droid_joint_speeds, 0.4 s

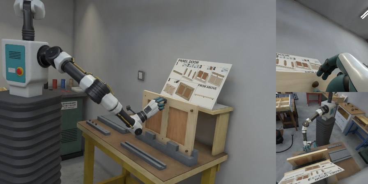R joints -35 64 60 -79 -79 -153, 289 -731 297, 85 -52 7, -31 -40 86, 27, tips 15 25 124, 24 67 125, 7 68 125, -10 40 65, -22 40 58. Torso joints 460. Base. Camera -1019 -1048 607, 92 34 -19, 36 -93 8

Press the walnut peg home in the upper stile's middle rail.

[-0.35, 0.23, 0.14, 0.35, -0.18, 0.04, 0.72, 0.000, 0.000, 0.000, 0.000, 0.000, 0.000, 0.000, 0.000, 0.000, 0.000, 0.000, 0.000, 0.000, 0.000, 0.000, 0.000, 0.000, 0.000, 0.000]
